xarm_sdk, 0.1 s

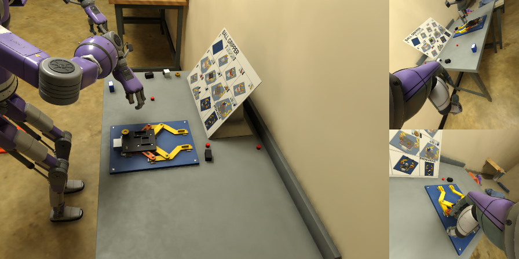R 466 -200 942, 0 -1 -100, 54 -84 0, 29, tips 14 25 125, 24 69 126, 6 69 126, -10 40 66. L 326 311 957, -1 0 -100, -70 72 1, 17, tips 17 -25 107, 17 -69 108, 6 -44 74, -10 -40 66. Base. Camera 454 -982 1575, 23 68 -70, 97 -22 10
right.set_servo_cartesian([466.3, -200.2, 942.2, 179.7, 0.1, 32.9])
right.set_gripper_position(260)
right.move_thumb(14.4, 24.6, 124.5)
right.move_index(23.8, 68.7, 125.7)
right.move_middle(6.4, 69.4, 125.7)
right.move_ring(-9.8, 40.4, 65.7)
left.set_servo_cartesian([326.4, 310.7, 956.8, 179.6, -0.7, -135.7])
left.set_gripper_position(147)
left.move_thumb(17.4, -24.7, 106.5)
left.move_index(16.9, -69.1, 107.8)
left.move_middle(6.4, -43.6, 74.5)
left.move_ring(-10.0, -40.4, 65.9)
base.move(0.0, 0.0, 0.0)

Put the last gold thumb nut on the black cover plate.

right.set_servo_cartesian([485.5, -152.9, 952.1, 180.2, 0.0, 48.4])
right.set_gripper_position(255)
right.move_thumb(14.6, 24.7, 124.5)
right.move_index(23.8, 68.6, 125.7)
right.move_middle(6.4, 68.7, 125.6)
right.move_ring(-9.8, 40.6, 65.9)
left.set_servo_cartesian([326.3, 310.6, 957.0, 179.7, -0.7, -135.7])
left.set_gripper_position(149)
left.move_thumb(17.6, -24.2, 106.5)
left.move_index(16.6, -69.1, 107.8)
left.move_middle(6.3, -43.9, 74.5)
left.move_ring(-10.0, -40.7, 65.4)
base.move(0.1, -0.1, 0.0)
